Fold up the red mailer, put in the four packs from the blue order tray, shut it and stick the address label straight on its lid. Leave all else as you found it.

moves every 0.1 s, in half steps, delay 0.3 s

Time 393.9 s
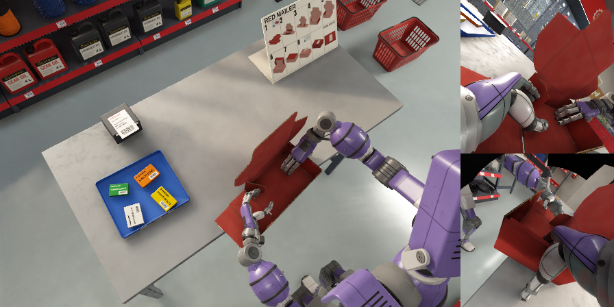C564 R587807390496600498429496430096t515488623i521604625m504606626r488607622e660768365 L551799349569517570572499430052t515486624i521419626m504419625r488419622e579795239

Rm498502500 L471504465
L471504465500500502500
L470500463i501500501
Rm498501501 L468500464
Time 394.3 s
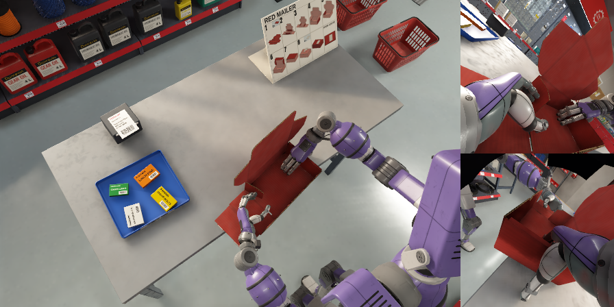C564 R587807390496600498429496430096t515488623i521604625m504606626r488607622e660768365 L547800345569517570572499430052t515486624i520420625m504419625r488419622e578794237

L468500464
L468500464
L472498461
L474498460
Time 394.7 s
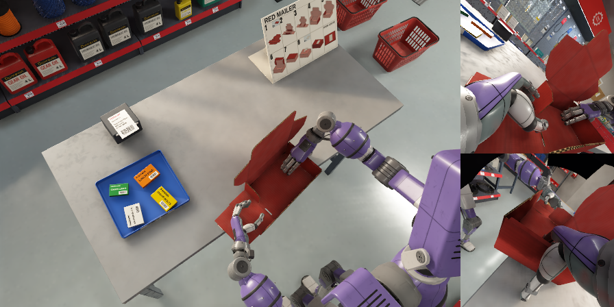C564 R587807390497600498429496430096t515488623i521604625m504607625r488607622e660768365 L541800337569518570572500430052t515486624i521419626m504419625r488419622e576793232

L486500460
L501502463
L515502464
L526502466500502500500
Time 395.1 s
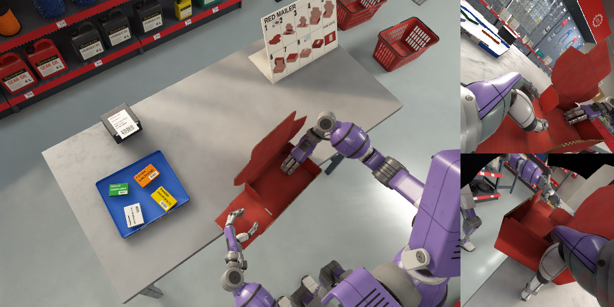C564 R587807390497600498429496430096t515488623i521604625m504607625r488607622e660768365 L535799328569518571572500430052t515486624i521419626m504419625r488419622e574791228

L531504473
L533502483
L535502503
L533502522
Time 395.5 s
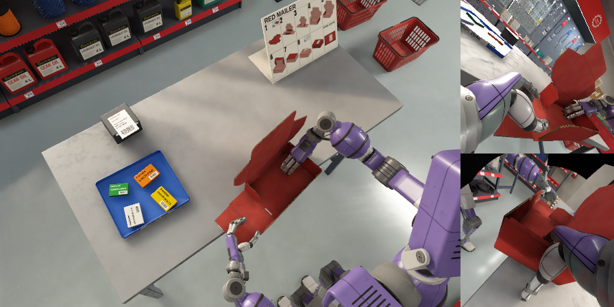C564 R587807390497600498429496430096t515488623i521604625m504607625r488607622e660768365 L538799320569518570571500430052t515486624i521419626m504419625r488419622e578790222

L526504527
L519502525
L511502514
hold
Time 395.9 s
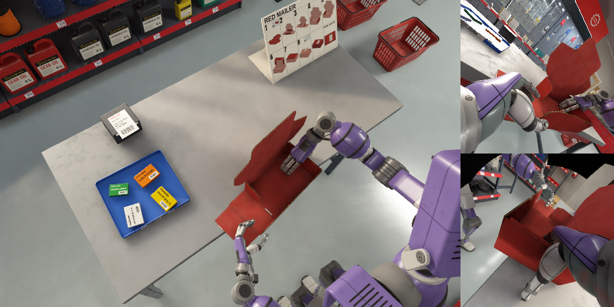C564 R587807390497600498429496430096t515488623i521604625m504607625r488607622e660768365 L545800320569518570571500430052t515486624i521419626m504419625r488419622e583790219

hold
Rm498500501
hold
L497502505
